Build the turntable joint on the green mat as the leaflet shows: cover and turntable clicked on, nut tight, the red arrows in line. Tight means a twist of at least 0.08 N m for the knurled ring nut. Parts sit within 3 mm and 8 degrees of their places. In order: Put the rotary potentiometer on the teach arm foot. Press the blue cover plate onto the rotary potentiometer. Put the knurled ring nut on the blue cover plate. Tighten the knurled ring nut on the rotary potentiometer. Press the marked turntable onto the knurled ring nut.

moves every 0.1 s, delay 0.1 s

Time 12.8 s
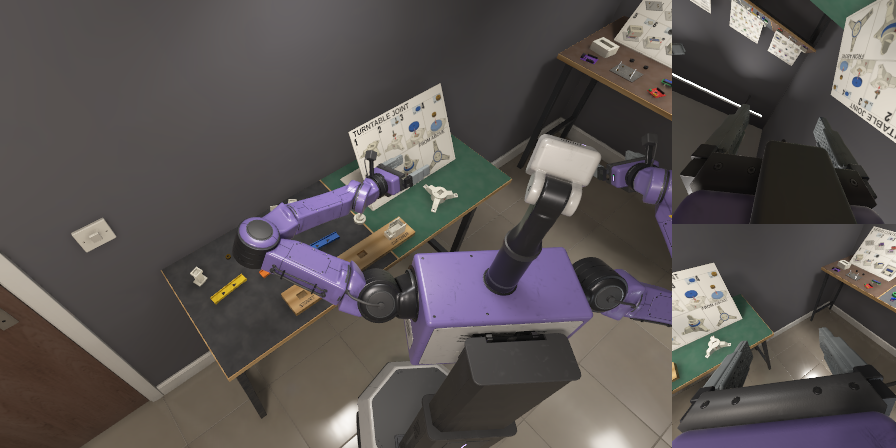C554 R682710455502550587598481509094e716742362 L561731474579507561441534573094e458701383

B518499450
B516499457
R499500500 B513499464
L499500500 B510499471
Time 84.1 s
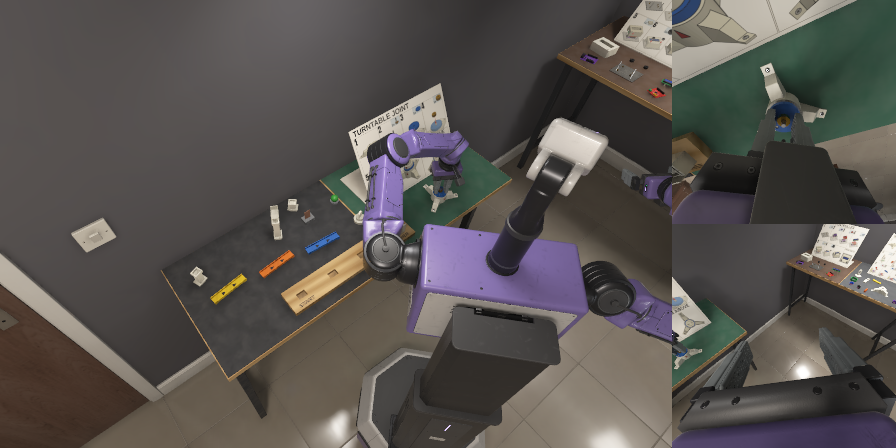C554 R702710444519550584597481489094e717742345 L594800505500600500598500521026e536707458

L500500500500431499500
L499500500500431499500e503495499
L499500500500431500500
L500499500500432500500
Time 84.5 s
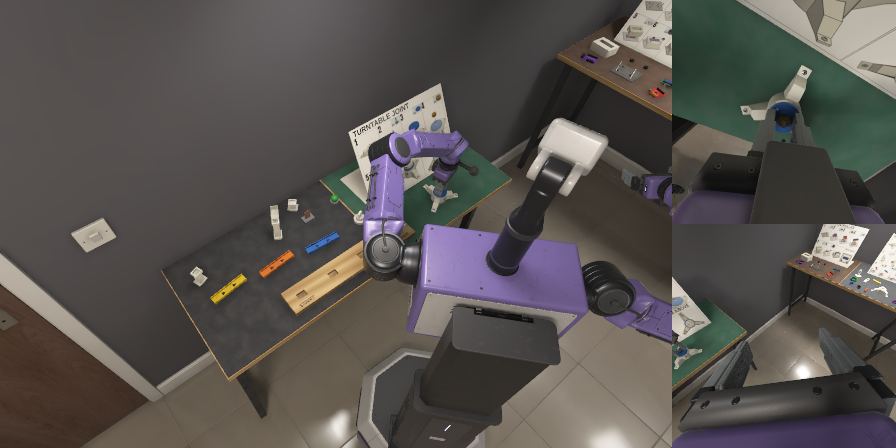C554 R702710444519550584597481489094e717742345 L594800505500600500550500587026e536706458

L501499500500432500500
L500500500500432500500
L500500500500432500500
L499500500500432500500e505494498
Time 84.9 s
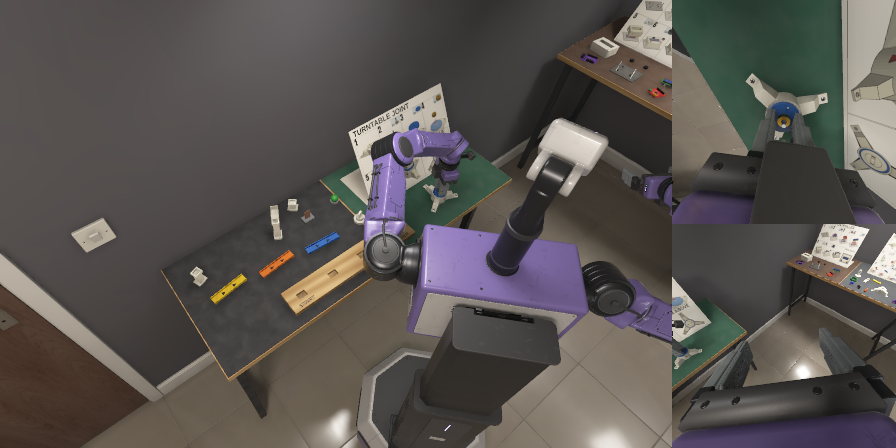C554 R702710444519550584597481489094e717742345 L594800505500600500469500595026e538705457

L500499500501432500500
L500500500500431500500
L500500500500432500500
L499500500500432500500
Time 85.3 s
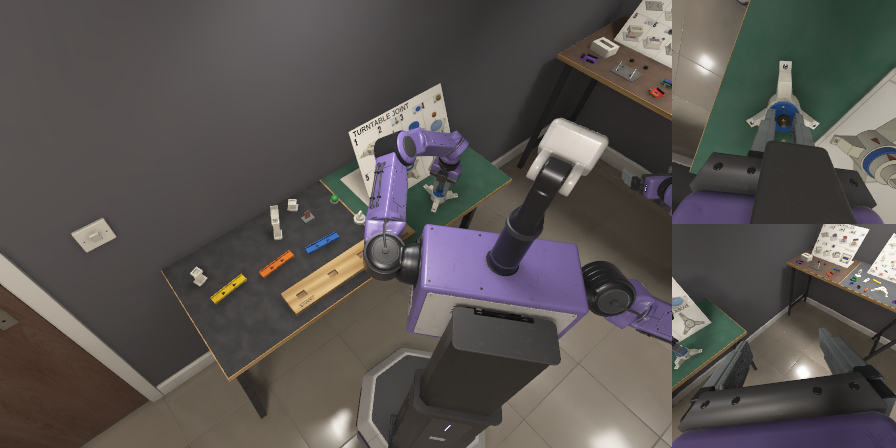C554 R702710444519550584597481489094e717742345 L594800505500600500409500541026e540703457

L500500500500432500500e507494497
L500500500500431500500
L500500500500432500500
L500499500500432500500
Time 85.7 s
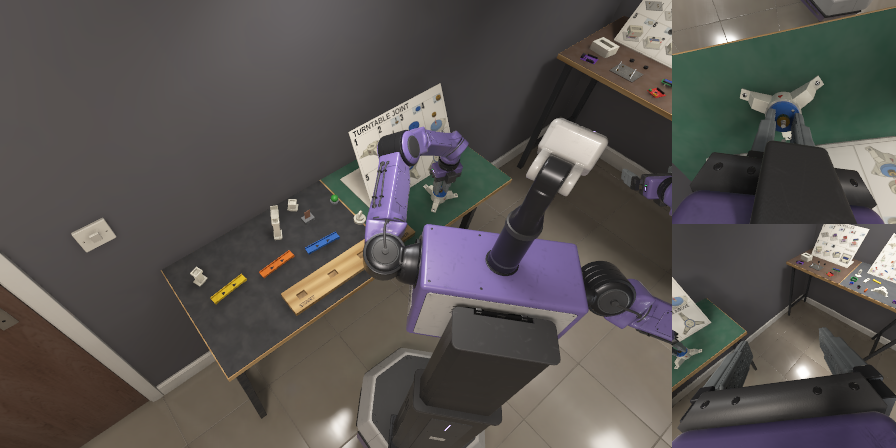C554 R702710444519550584597481489094e717742345 L594800505500600500408500460026e542702456

L500499500500434500500
L500500500500448500500e508494496
L500500500500465500487
L499500500500484500500
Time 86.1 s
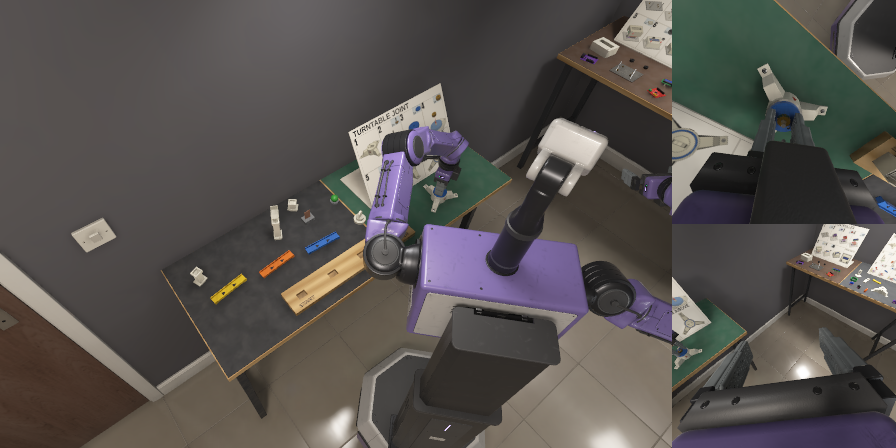C554 R702710444519550584597481489094e717742345 L594800505500600500458500409026e544700455

L500500500500501500500
L500500500500526500500
L500500500500548500500
L500500499500562500500
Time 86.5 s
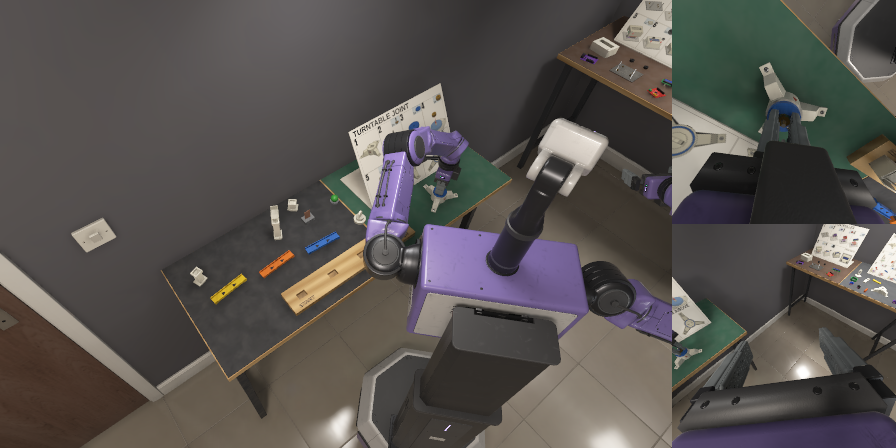C554 R702710444519550584597481489094e717742345 L594800505500600500450500413017e545700455

L500500499500566500500
L500500499500567500500e494504502
L500500500500568500500
L500500500500568500500
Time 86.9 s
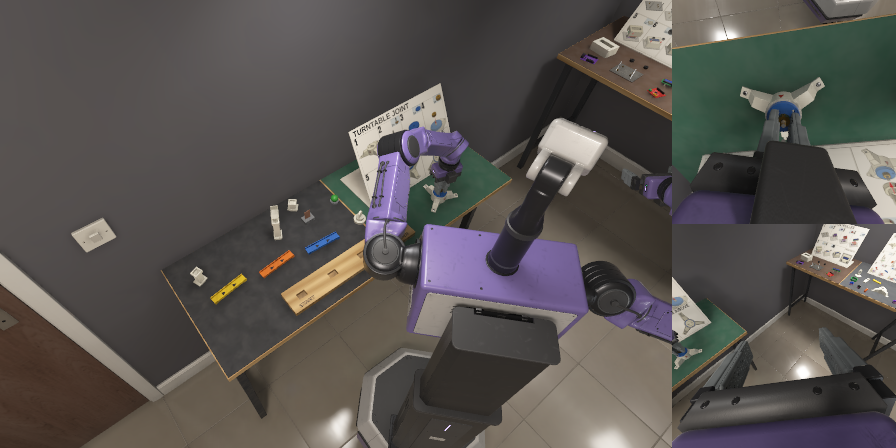C554 R702710444519550584597481489094e717742345 L594800505500600500403500475017e542702456

L500500500500568500500
L500500500500568500500
L500500500500568500500
L500500500500568500500e496503501
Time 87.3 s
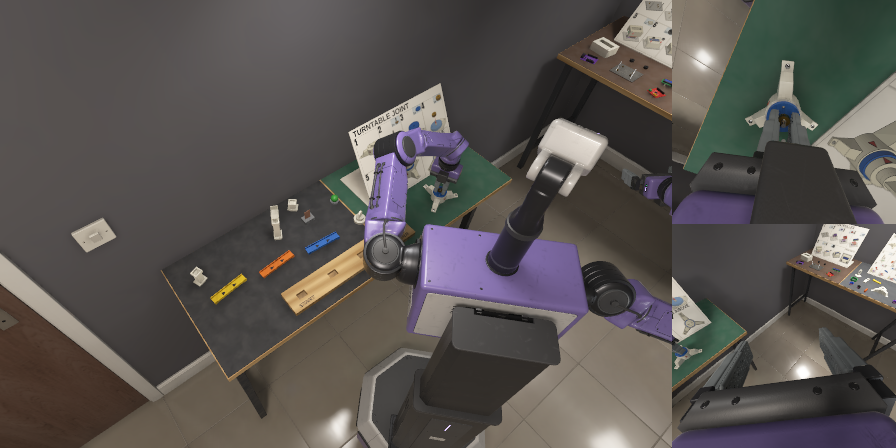C554 R702710444519550584597481489094e717742345 L594800505500600500423500564017e539704457

L500500500500568500500
L499500500500568500500
L499500500500568500500
L499500500500568500500
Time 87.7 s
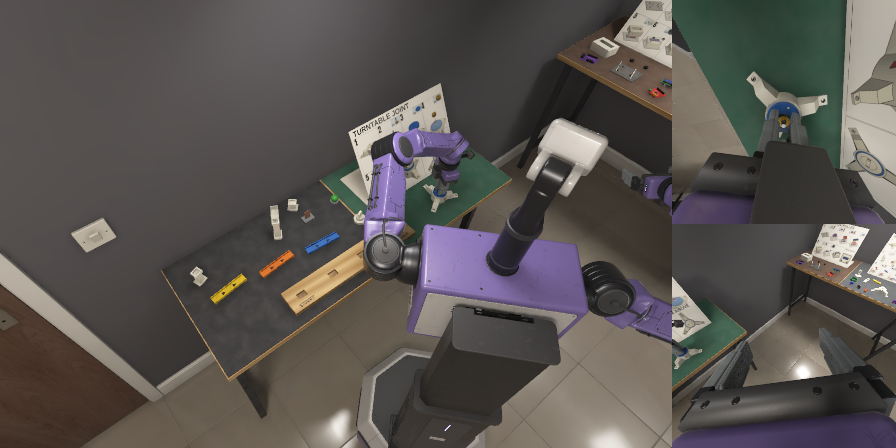C554 R702710444519550584598481489094e717742345 L594800505500600500485500599017e538705457

L500500500500564500500
L500500500500545500500
hold
hold
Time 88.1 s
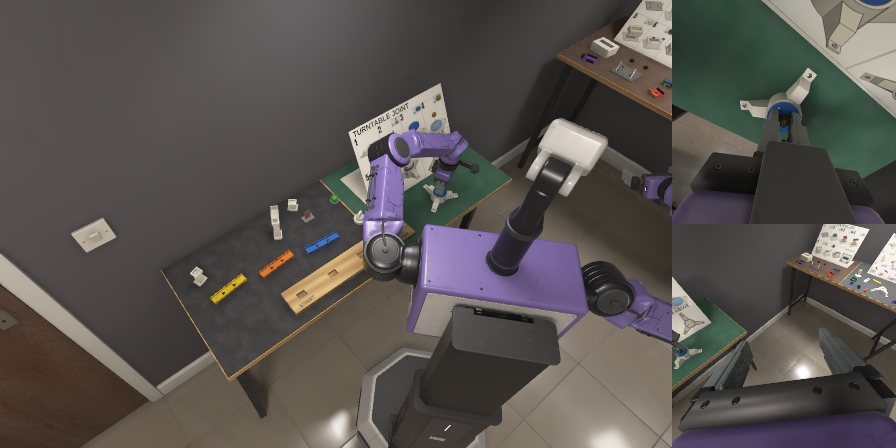C554 R702710444519550584597481489094e717742345 L594800505500600500551500586017e536707458

hold
hold
L499500500500513500490e502498500
L499500500500527500500
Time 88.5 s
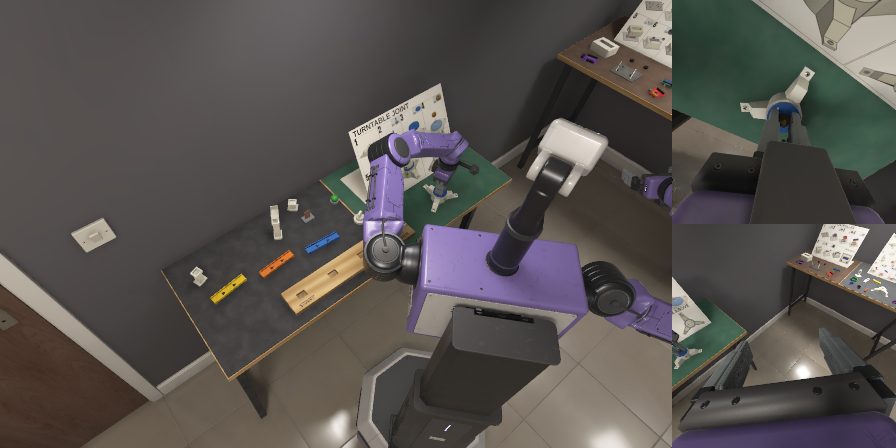C554 R702710444519550584597481489094e717742345 L594800505500600500555500583017e536707458

L500500500500536500500
L500500500500538501500
L500500500500539500500
L500500500500537500500
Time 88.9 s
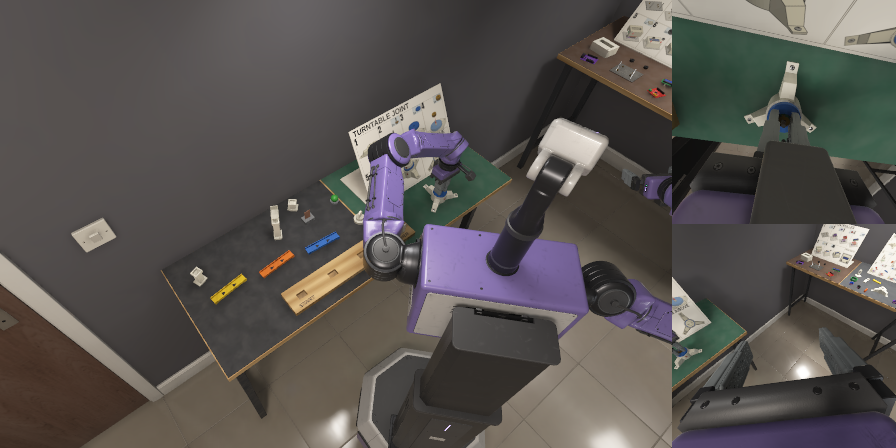C554 R702710444519550584597481489094e717742345 L594800505500600500583500556016e536707458

L500500500500526500500
hold
hold
hold
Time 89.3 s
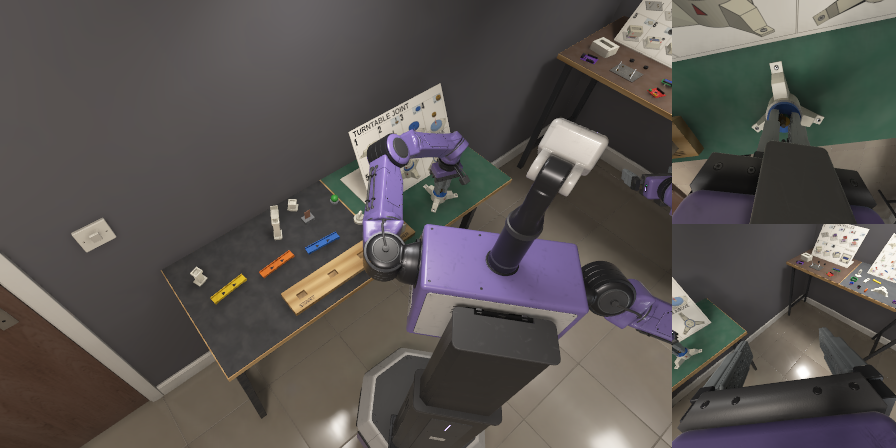C554 R702710444519550584597481489094e717742345 L594800505500600500595500530016e536707458

hold
L500500500500513500500
L500500500500526500500
L500500500500536500500
L500500500500536500500
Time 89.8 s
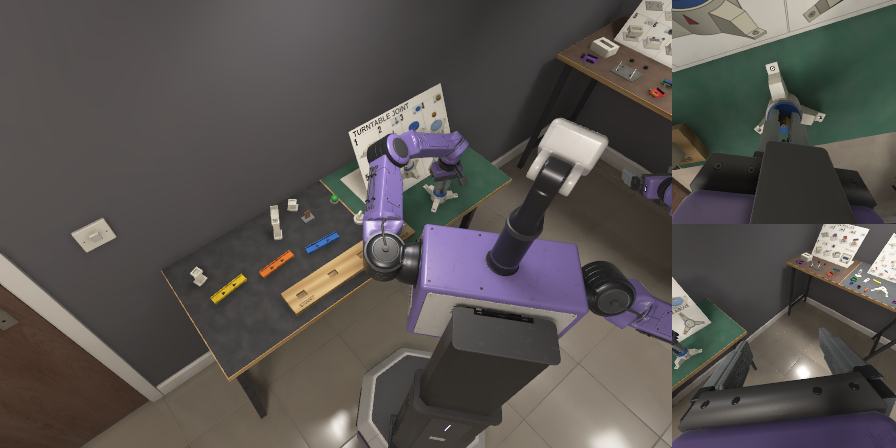C554 R702710444519550584597481489094e717742345 L594800505500600500599500517016e536708458

L500500500500525500500
hold
L500500500500504500500
hold
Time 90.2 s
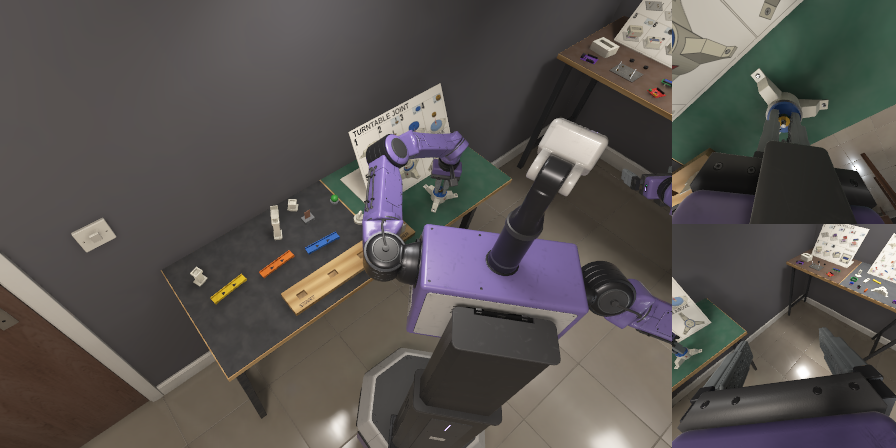C554 R702710444519550584597481489094e717742345 L594800505500600500599500484016e535708458

hold
L500500500500479500510e502497499
L500500500500458500509
L500500500500443500500
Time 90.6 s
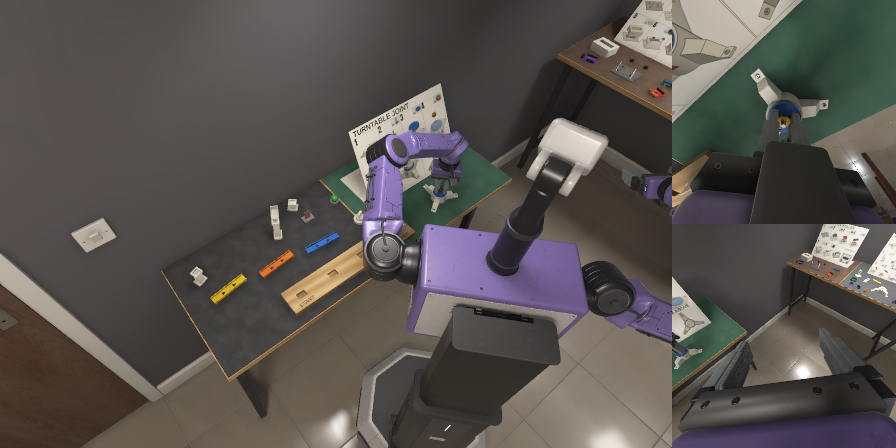C554 R702710444519550584597481489094e717742345 L594800505500600500599500489027e535708458

L500500500500439500500
L499500500500438500500
L499500500500438500500e503496499
L499500500501438500500
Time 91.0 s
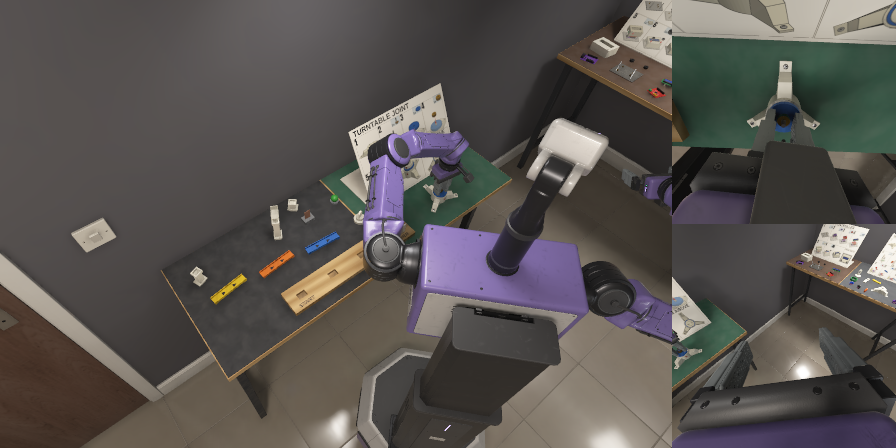C554 R702710444519550584597481489094e717742345 L594800505500600500582500557025e536707458

L500500501501441500500
L500500500500456500500
L500500500500474499500
L500500500500488500500
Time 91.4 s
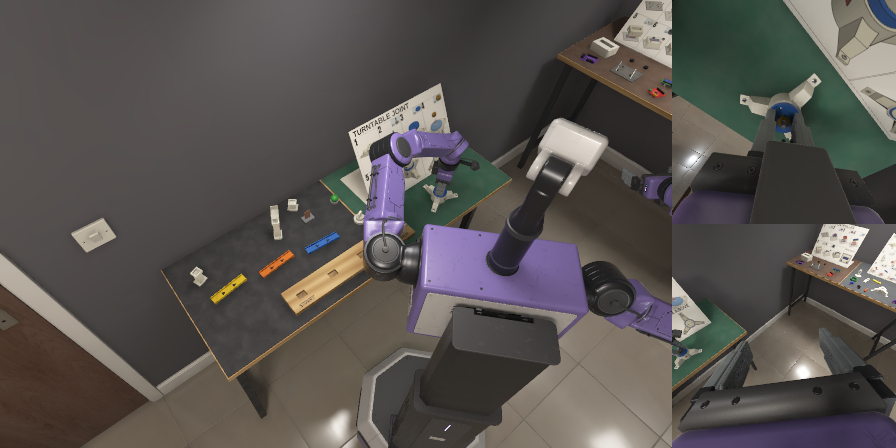C554 R702710444519550584597481489094e717742345 L594800505500600500523500597025e537706458

hold
L500500500500499500500
L500500500500501500475
hold
